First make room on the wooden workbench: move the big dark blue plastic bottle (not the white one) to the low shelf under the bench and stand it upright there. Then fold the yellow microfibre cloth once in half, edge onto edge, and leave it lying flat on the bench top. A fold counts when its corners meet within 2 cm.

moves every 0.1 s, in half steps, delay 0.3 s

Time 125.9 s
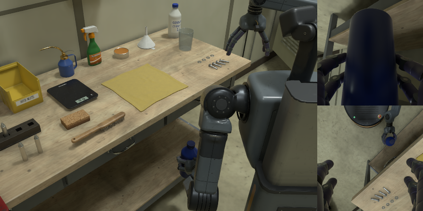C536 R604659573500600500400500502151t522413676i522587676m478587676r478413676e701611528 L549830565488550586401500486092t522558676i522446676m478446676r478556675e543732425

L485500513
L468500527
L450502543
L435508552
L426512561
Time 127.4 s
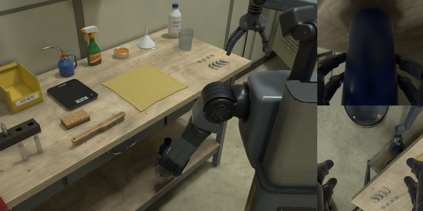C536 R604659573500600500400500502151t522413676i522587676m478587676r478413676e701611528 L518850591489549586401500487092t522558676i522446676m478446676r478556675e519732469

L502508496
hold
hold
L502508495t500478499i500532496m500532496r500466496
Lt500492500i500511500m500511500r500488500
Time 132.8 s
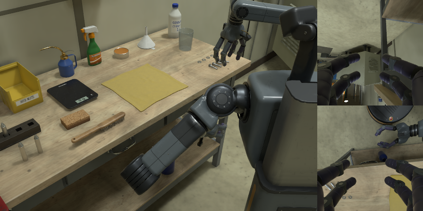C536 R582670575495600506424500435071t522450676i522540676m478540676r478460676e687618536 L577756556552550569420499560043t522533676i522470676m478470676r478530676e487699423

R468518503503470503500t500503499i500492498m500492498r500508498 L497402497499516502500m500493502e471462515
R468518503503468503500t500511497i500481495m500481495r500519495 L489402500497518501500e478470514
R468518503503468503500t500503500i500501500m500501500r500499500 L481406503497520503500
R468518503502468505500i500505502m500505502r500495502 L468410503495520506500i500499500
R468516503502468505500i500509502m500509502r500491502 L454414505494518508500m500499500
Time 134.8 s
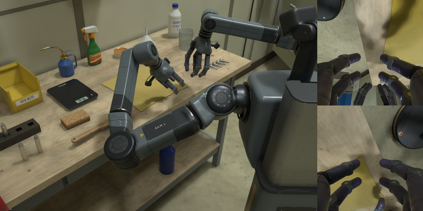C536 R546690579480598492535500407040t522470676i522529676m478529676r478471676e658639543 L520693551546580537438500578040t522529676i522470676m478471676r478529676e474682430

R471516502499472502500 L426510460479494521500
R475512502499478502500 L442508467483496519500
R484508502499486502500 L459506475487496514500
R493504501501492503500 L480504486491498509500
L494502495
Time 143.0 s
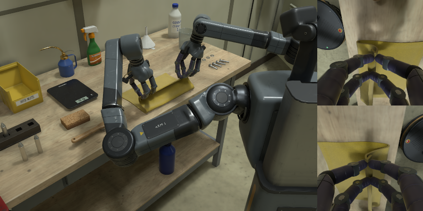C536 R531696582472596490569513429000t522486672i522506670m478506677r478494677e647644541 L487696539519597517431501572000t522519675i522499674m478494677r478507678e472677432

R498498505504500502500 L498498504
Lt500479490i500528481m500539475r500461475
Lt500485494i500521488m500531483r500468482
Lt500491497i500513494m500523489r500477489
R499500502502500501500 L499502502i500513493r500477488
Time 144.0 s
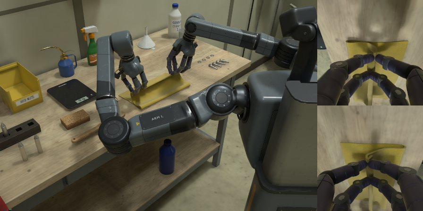C536 R522697592467594497568521430000t522486672i522506670m478506677r478494677e637645538 L478697549519597518431500572000t522519675i522499674m478494678r478507678e468673439

R481530522513502510500 L482534520t500487495i500517490m500527485r500473485e500510511
R486534516510500507500 L487534514t500488495i500516491m500526486r500474486e502516505
R493530510506500505500 L491528509t500490496i500514493m500523488r500476488
R497518503 L497518503
hold
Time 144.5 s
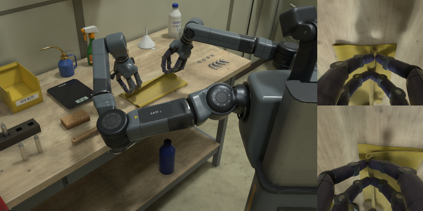C536 R515701600456589508564537433000t522486672i522505670m478506677r478494677e636649538 L471703557519597518431501572000t522519675i522499674m478494678r478507678e467670444

R500498500502500501500
hold
hold
Ri500480489 L500500500500502500500i500513492r500477488
Rt500510495i500490494m500473483r500527483 Lt500495498i500504497m500512493r500488493
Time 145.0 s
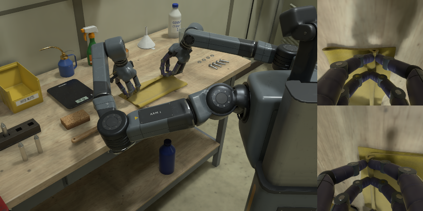C536 R513705601454588510563541434000t522486673i522505670m478506677r478494677e637651539 L470708558519597518431500572000t522519675i522499674m478494678r478507678e467671444

Rt500496501i500509503m500501496r500499496 Lt500504500i500485501m500492497r500507497
Rt500486503i500522506m500521499r500479499 Lt500510501i500473502m500479498r500521498
Rt500484503i500525506m500523500r500477500 Lt501512502i500472502m500478500r500522500
Ri500518504 Lt500507501i500482501r500517501
Rt500496501i500507501 Lt500502500i500493500
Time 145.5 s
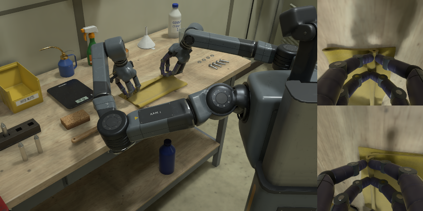C536 R513705601454588511563541434002t522485673i522506670m478507676r478493676e637651539 L470708558519597518431500573003t522519675i522497674m478492676r478508676e467671444

hold
R500498500 L499498502
R499490502e498488499 L493488510e498498504
R496476505502500501500 L485476518e494484519
R495460506503500503500 L483460519
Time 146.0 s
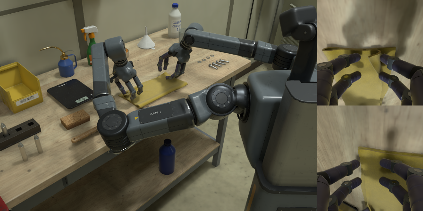C536 R513705602454588511563541434041t522470676i522530676m478529676r478471676e637651539 L470708558519597518431500573040t522529676i522470676m478471676r478529676e467671444

R497446503 L487446514
R505428498 L500428500
R511418490 L516416485
R516416485498500499500e511458500 L524416476
R515424482497500497500e504454495 L528424473
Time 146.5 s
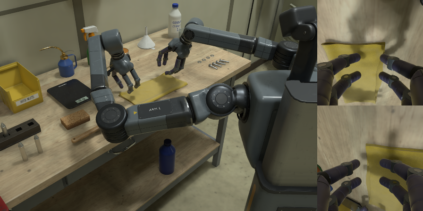C536 R512698603453587512562543435040t522470676i522530676m478530676r478470676e636647538 L466701561519597518431500573040t522529676i522470676m478471676r478530676e466667449

R512442488 L523444478
R506464492 L513464486
R503482497498500499500 L505482494
L503494499
hold
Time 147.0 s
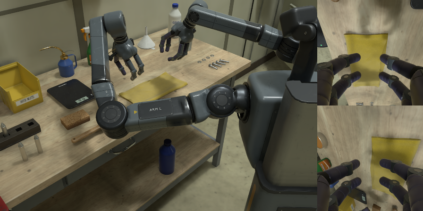C536 R516676599454588511563541434040t522470676i522530676m478530676r478470676e638637538 L472678556518597519431499572040t522529676i522470676m478471676r478530676e465665451

hold
hold
hold
hold
hold
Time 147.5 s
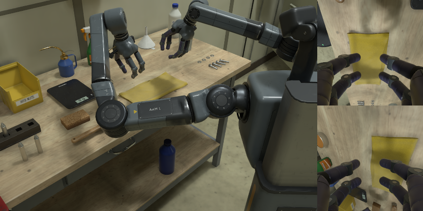C536 R516673599454588511563541434040t522470676i522530676m478530676r478470676e638636538 L472676555519597518431500573040t522529676i522470676m478471676r478530676e465665451

hold
hold
hold
hold
hold
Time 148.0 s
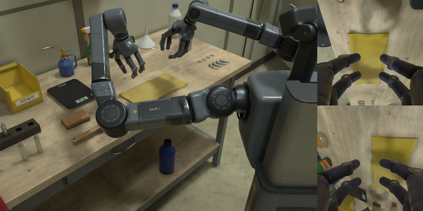C536 R516673599454588511563541434040t522470676i522530676m478530676r478470676e638636538 L472676555519597518431500573040t522529676i522470676m478471676r478530676e465665451

done
